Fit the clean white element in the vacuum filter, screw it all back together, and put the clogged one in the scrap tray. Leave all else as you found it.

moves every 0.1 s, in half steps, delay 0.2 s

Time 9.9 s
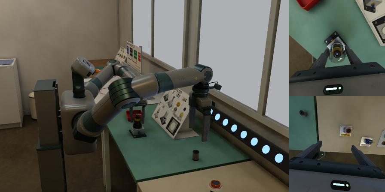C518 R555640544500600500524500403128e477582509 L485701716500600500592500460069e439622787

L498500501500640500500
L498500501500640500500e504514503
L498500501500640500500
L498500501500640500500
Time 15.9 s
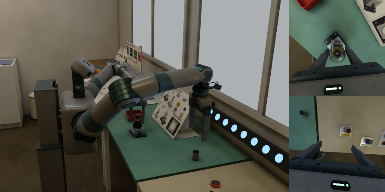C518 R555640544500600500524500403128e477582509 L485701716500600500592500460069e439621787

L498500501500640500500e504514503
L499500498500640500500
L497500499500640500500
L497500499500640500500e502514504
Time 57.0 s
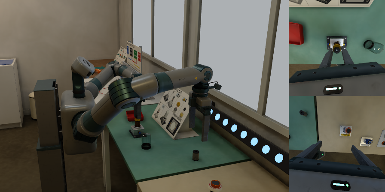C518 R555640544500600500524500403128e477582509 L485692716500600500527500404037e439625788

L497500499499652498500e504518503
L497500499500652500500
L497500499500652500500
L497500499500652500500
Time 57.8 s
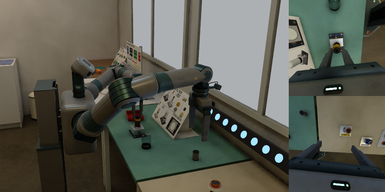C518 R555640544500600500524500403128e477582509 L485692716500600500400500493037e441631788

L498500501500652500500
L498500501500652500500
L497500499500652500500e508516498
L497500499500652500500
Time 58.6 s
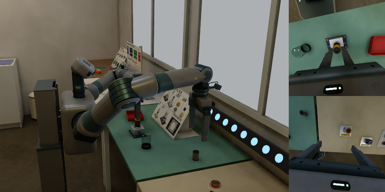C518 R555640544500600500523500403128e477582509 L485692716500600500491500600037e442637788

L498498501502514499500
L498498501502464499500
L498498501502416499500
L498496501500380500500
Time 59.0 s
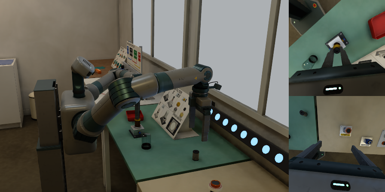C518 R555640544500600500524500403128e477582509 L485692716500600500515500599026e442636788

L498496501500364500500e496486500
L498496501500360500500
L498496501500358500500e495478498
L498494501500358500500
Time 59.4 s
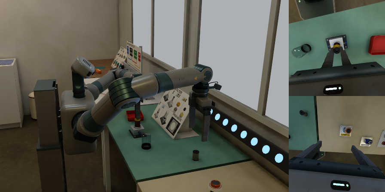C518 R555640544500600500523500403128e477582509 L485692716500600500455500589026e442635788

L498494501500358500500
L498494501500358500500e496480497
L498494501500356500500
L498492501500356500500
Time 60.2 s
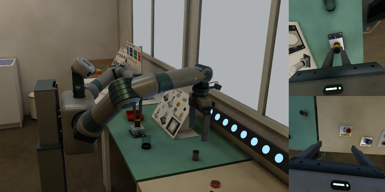C518 R555640544500600500524500403128e477582509 L485692716500600500411500455026e440629788

L498490501500356500500
L498490501500356500500
L498490501500356500500e498482496
L498490501500358500500e497476495
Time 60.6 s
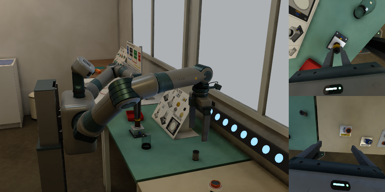C518 R555640544500600500523500403128e477582509 L485692716500600500468500405026e439626788

L498490501500358500500e496474496
L498490501500358500500e496476496
L498490501500356500500e497478495
L498490501500356500500e496478496
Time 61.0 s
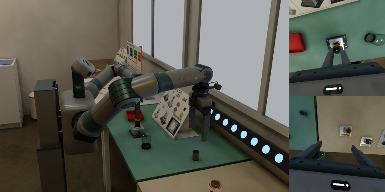C518 R555640544500600500523500403128e477582509 L485692716500600500544500410026e439623787

L498490501500356500500e496478496
L498490501499356498500e495476494
L498490501499364498500
L498490501500400500500
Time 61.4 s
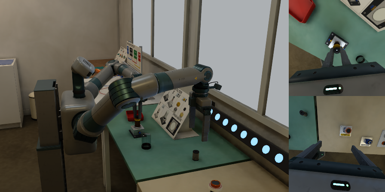C518 R555640544500600500523500403128e477582509 L485692716500600500595500468026e438620786

hold
hold
hold
hold
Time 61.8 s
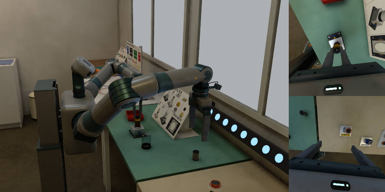C518 R555640544500600500524500403128e477582509 L485692716500600500598500520026e438618786

hold
L498490501500500500511
L498490501500510500500
L497492499500548500500
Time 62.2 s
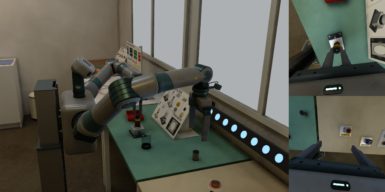C518 R555640544500600500524500403128e477582509 L485692716500600500598500522026e438618786

L497500499500592500500
L497502499500626500500e506518504
L498502501500644500500
L498500501500650500500
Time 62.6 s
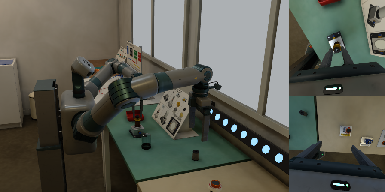C518 R555640544500600500523500403128e477582509 L485691716500600500600500493037e438620786

L498500501500652500500e505524506
L497500499499650498500
L497500499499650498500e504518503
L497500499500652500500
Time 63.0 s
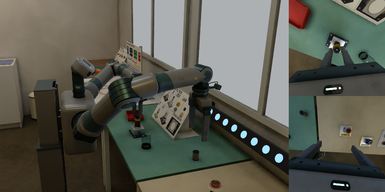C518 R555640544500600500524500403128e477582509 L485691716500600500563500422037e439623787

L498500501500652500500
L498500501500652500500e505518502
L498500501500652500500
L497500499500652500500
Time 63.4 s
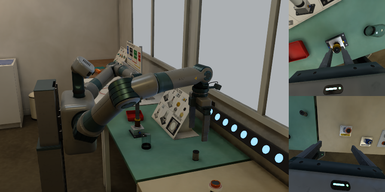C518 R555640544500600500524500403128e477582509 L485692716500600500475500403037e439626788

L497500499500652500500e507518501
L497500499500650500500
L498500501500650500500
L498500501500652500500e505518502
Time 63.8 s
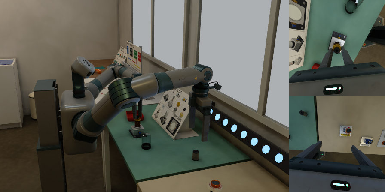C518 R555640544500600500523500403128e477582509 L485692716500600500417500445037e440629788

L498500501500652500500
L498498501500652500500
L497500499500652500500e507520501
L498500501500652500500
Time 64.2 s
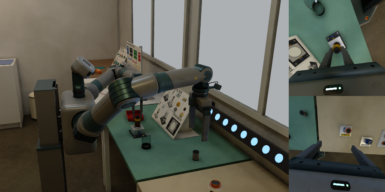C518 R555640544500600500524500403128e477582509 L485692716500600500406500534037e441632788

L498500501500652500500e506514499
L498500501500650500500
L497500499500646500500
L497500499500616500500
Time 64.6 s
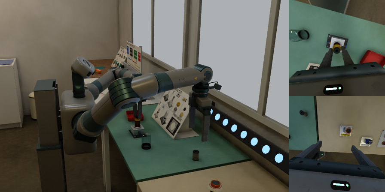C518 R555640544500600500524500403128e477582509 L485692716500600500453500588037e442635789

L499498498500582500463
L498498501502544499500
L498498501502514499500
L498498501502464499500e501490497
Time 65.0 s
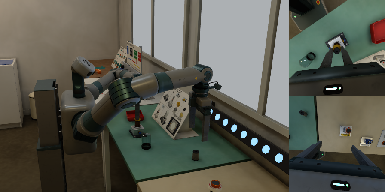C518 R555640544500600500524500403128e477582509 L485692716500600500512501599025e442637788

L498496501500416500500
L498496501500380500500
L498496501500364500500e496480497
L498496501500360500500
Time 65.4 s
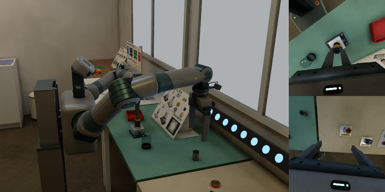C518 R555640544500600500523500403128e477582509 L485692716500600500482500598025e442636789

L498494501500358500500
L498494501500358500500e498482496
L498494501500356500500
L498494501501356502500
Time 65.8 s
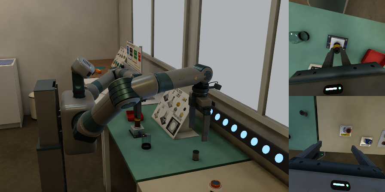C518 R555640544500600500523500403128e477582509 L485692716500600499425500566025e441633788

L498492501501356502500e498476496
L498492501500358500500
L498492501500358500500
L498492501500358500500
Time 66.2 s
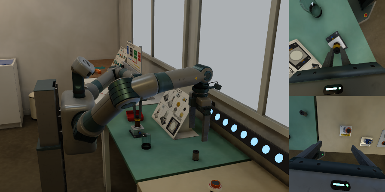C518 R555640544500600500523500403128e477582509 L485692716500600500400500493025e440630788

L498490501500356500500e499478494
L498490501500356500500e497476495
L498490501500356500500e497474495
L498490501500358500500e499478494
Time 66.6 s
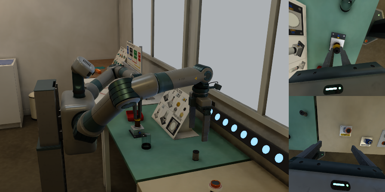C518 R555640544500600500523500403128e477582509 L485692716500600500442500418025e440627788

L498490501500358500500e499478494
L498490501500358500500e497478495
L498490501500356500500e497478495
L497490499500356500500e496478497
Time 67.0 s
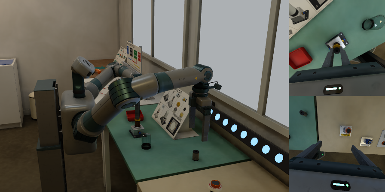C518 R555640544500600500524500403128e477582509 L485692716500600500507500400025e439624787

L497490499500356500500e496480497
L497490499500358500500e497478495
L497490499500358500500e497478495
L497490499500358500500e496478496
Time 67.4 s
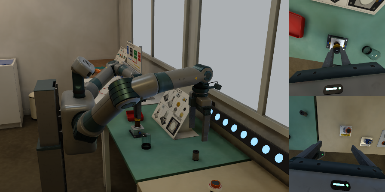C518 R555640544500600500524500403128e477582509 L485692716500600500582500442025e438621787

L497490499499364498500e496480496
L497490499499400498500
hold
L498490501500476500500
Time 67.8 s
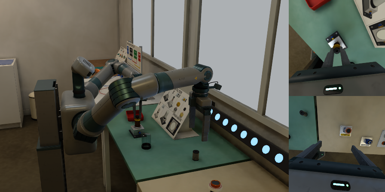C518 R555640544500600500524500403128e477582509 L485692716500600500600500505025e438618786

hold
hold
hold
L497490499500500500512
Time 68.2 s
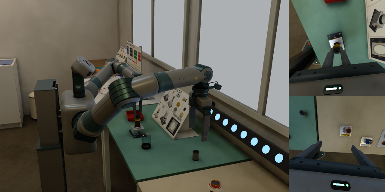C518 R555640544500600500524500403128e477582509 L485692716500600500598500522025e438618786

L497490499500508500500
L497496499500548500500
L498502501500592500500
L498502501500626500500e507518501
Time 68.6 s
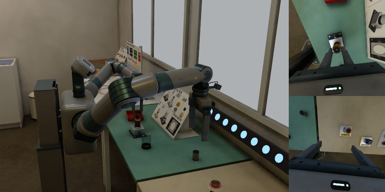C518 R555640544500600500524500403128e477582509 L485691716500600500598500519037e438618786

L498500501500642500500
L497498499500648500500
L497500499500652500500e506520504
L498500501500652500500
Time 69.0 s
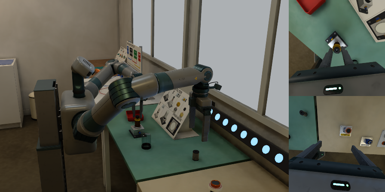C518 R555640544500600500523500403128e477582509 L485691716500600500589500455037e438621787

L498500501499652498500
L498500501500652500500e504520504
L497500499500652500500
L497500499500652500500
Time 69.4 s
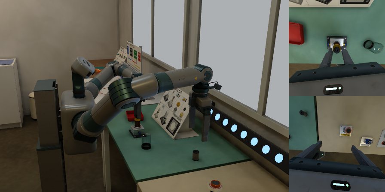C518 R555640544500600500523500403128e477582509 L485691716500600500527500404037e439624787

L497498499500652500500e507518501
L498500501500652500500
L498500501500652500500
L497500499498650501500e505518502
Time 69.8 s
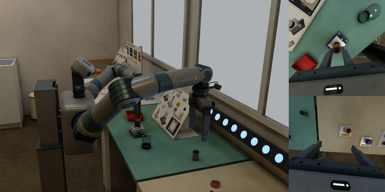C518 R555640544500600500524500403128e477582509 L485691716500600500446500416037e440627788

L498500501500650500500
L498498501500650500500
L498500501500652500500e510518497
L497500499500652500500
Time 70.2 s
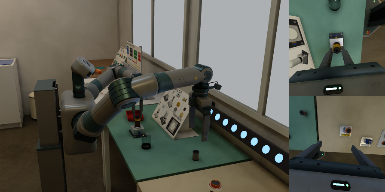C518 R555640544500600500524500403128e477582509 L485691716500600500402500482037e440630788

L497500499500652500500
L497498499500652500500e508514498
L498500501500652500500
L498500501500652500500
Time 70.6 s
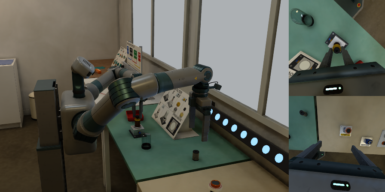C518 R555640544500600500524500403128e477582509 L485692716500600500428500569037e441633788

L498500501500646500500e508516498
L498500501500616500500
L498498501500582500463
hold
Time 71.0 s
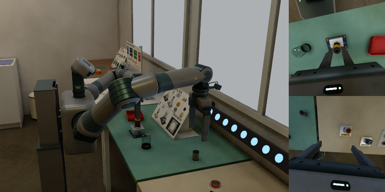C518 R555640544500600500524500403128e477582509 L485692716500600500498500600037e442636788

L497498499502512499500
L498498501500462500500
L498496501500416500500
L498496501500382500500e498484496
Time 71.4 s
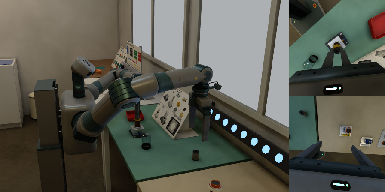C518 R555640544500600500524500403128e477582509 L485692716500600500515500599026e442636788

L498496501502366499500
L498494501500360500500
L498494501500358500500e496480497
L498492501500358500500
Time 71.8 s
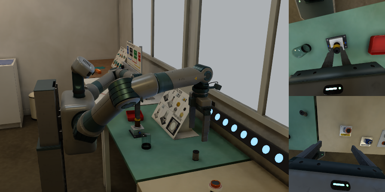C518 R555640544500600500523500403128e477582509 L485692716500600500455500589026e442634788

L498492501500356500500
L498492501500356500500e495478498
L498490501500356500500e497476495
L498490501500358500500e497476495
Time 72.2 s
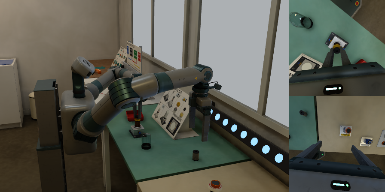C518 R555640544500600500523500403128e477582509 L485692716500600499405500532026e441632788

L498490501500358500500e499478494
L498488501500358500500e496478497
L498488501500356500500e499478494
L498488501500356500500e497476495
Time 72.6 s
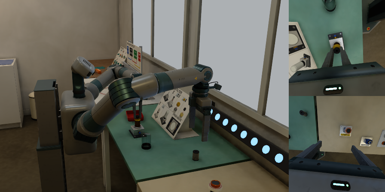C518 R555640544500600500524500403128e477582509 L485692716500600500415500447026e440628788

L498486501500356500500
L498486501500358500500
L498486501500358500500
L498486501500358500500e497476495
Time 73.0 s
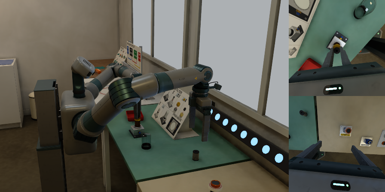C518 R555640544500600500523500403128e477582509 L485692716500600500469500405026e439625788

L498486501500356500500e496474496
L498486501500356500500e496472493
L498486501500356500500e496474493
L498486501500358500500e496474493
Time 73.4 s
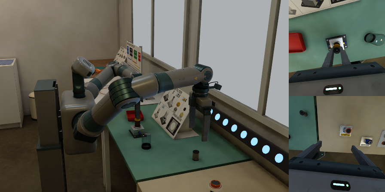C518 R555640544500600500524500403128e477582509 L485692716500600500545500411026e438622787

L498486501500358500500e496474493
L498486501500358500500e496474493
L498486501500364500500
L498486501500400500500
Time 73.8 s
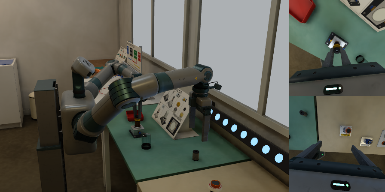C518 R555640544500600500523500403128e477582509 L485692716500600500595500468026e438619786

L497494499500442500500
hold
hold
hold
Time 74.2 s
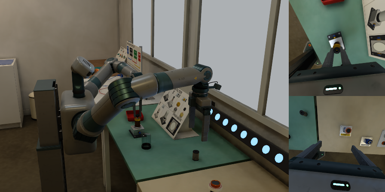C518 R555640544500600500524500403128e477582509 L485690716500600500598500520026e437617786

hold
L499478503500512500500
L504464509500524500500
L521464525500542500500
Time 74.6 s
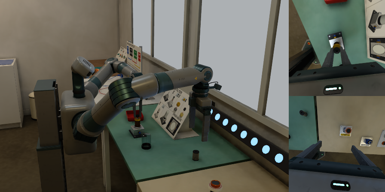C518 R555640544500600500524500403128e477582509 L485690716500600500598500521026e437617786

L537482544500554500500
L553516563500562500500
L560552573500566500500e500544513
L560582571502566499500
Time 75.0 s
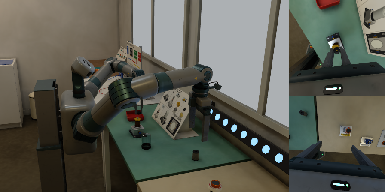C518 R555640544500600500524500403128e477582509 L489686720500600500600500499026e436619787

L553602563501568497500
L544616552501568497500
L534622541501566497500
L523614529501558497500
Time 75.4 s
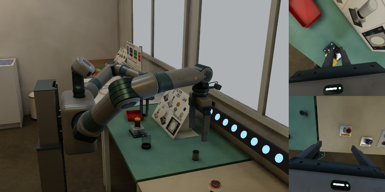C518 R555640544500600500523500403128e477582509 L498698731499600500593501463026e437628789

L513600518501548497500
L506574508501532497500e508530503
L501550502
L498526501
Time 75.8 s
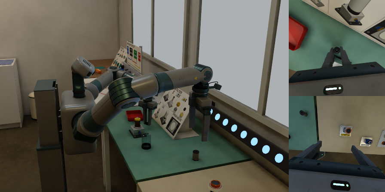C518 R555640544500600500524500403128e477582509 L502718736500600500576500435026e438636790

L497512499
hold
hold
L498500501500500500516
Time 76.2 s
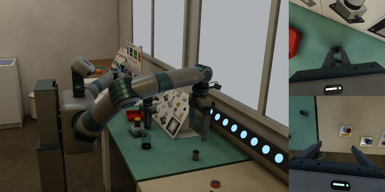C518 R555640544500600500524500403128e477581509 L502721736500600500574500433026e439637790

hold
hold
hold
L499494498500500500516
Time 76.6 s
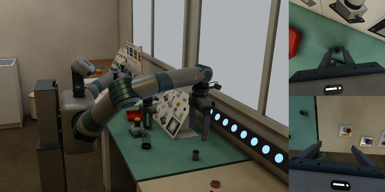C518 R555640544500600500523500403128e477581509 L502721736500600500574500433042e439637790

L499478498
L499454498
L497422499
L496394497
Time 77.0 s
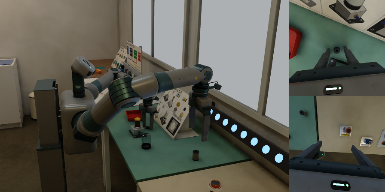C518 R555640544500600500524500403128e477581509 L502719736500600500574500433058e439636790

L489376492e490448494
L483370484e491442491
L471374468e494438487
L456384452
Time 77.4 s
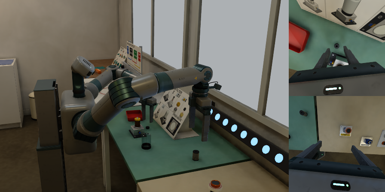C518 R555640544500600500523500403128e477582509 L502701735501600500574500433058e436629790

L441404435
L429430424
L425474421
L432514429
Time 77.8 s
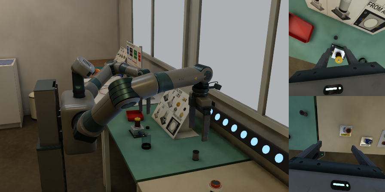C518 R555640544500600500523500403128e477582509 L494685726501600500574500433058e435620788

L451544451
L471560472e515516499
L487560487
L493552495
